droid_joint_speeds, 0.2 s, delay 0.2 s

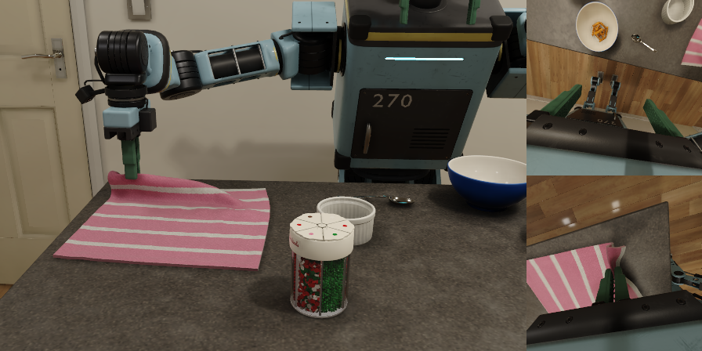R joints 93 67 -45 74 74 -107 94, 509 -575 967, 2 -1 -100, -100 5 -2, 4. L joints 157 7 -82 85 -51 103 -94, 364 -31 1224, 0 0 -100, 0 -100 0, 110. Torso joints 397. Camera 1388 -294 1291, -94 -5 -35, -5 100 0

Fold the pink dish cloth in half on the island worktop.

[0.70, -0.63, -0.18, -1.12, -0.50, -0.04, -0.50, 0.95, 0.00, 0.00, 0.00, 0.00, 0.00, 0.00, 0.00, 0.00, 0.001]
